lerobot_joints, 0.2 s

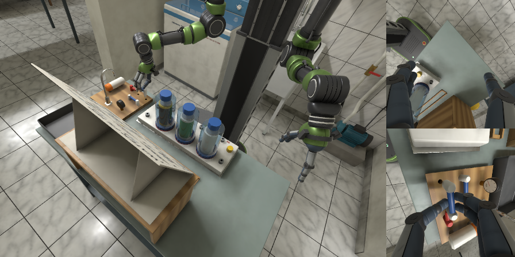R joints 33 -10 93 -8 -95 -34, 366 -386 80, 42 1 -91, 91 1 42, 7, tips 0 -11 145, 12 13 146, -12 13 146. L joints 24 -13 122 -10 -71 -164, 400 382 252, 0 0 -100, 77 64 0, 126, tips 0 75 145, 12 -73 147, -12 -73 147. Torso joints 828. Base. Camera 907 275 750, -57 -32 -76, -60 79 12
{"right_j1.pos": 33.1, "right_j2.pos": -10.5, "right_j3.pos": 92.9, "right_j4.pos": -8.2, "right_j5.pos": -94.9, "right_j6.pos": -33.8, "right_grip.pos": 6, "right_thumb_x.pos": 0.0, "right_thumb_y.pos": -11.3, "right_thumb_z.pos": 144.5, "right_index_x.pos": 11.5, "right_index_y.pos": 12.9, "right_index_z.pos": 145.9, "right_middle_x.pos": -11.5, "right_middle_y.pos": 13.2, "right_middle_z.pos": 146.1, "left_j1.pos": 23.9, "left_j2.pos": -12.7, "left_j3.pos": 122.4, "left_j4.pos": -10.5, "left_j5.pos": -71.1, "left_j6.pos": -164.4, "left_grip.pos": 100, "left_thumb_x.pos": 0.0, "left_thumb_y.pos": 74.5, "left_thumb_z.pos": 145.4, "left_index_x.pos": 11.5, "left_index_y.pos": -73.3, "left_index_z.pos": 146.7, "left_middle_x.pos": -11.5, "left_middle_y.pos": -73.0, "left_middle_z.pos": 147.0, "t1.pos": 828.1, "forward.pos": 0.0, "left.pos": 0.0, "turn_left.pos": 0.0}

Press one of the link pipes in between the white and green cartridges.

{"right_j1.pos": 30.1, "right_j2.pos": -12.3, "right_j3.pos": 96.5, "right_j4.pos": -8.3, "right_j5.pos": -97.3, "right_j6.pos": -31.0, "right_grip.pos": 0, "right_thumb_x.pos": 0.0, "right_thumb_y.pos": 8.8, "right_thumb_z.pos": 133.8, "right_index_x.pos": 11.5, "right_index_y.pos": -1.6, "right_index_z.pos": 139.1, "right_middle_x.pos": -11.5, "right_middle_y.pos": -1.2, "right_middle_z.pos": 139.7, "left_j1.pos": 23.9, "left_j2.pos": -12.7, "left_j3.pos": 122.4, "left_j4.pos": -10.5, "left_j5.pos": -71.1, "left_j6.pos": -164.4, "left_grip.pos": 100, "left_thumb_x.pos": 0.0, "left_thumb_y.pos": 74.5, "left_thumb_z.pos": 145.5, "left_index_x.pos": 11.5, "left_index_y.pos": -73.2, "left_index_z.pos": 146.8, "left_middle_x.pos": -11.5, "left_middle_y.pos": -72.9, "left_middle_z.pos": 147.0, "t1.pos": 828.1, "forward.pos": 0.0, "left.pos": -0.1, "turn_left.pos": 0.0}
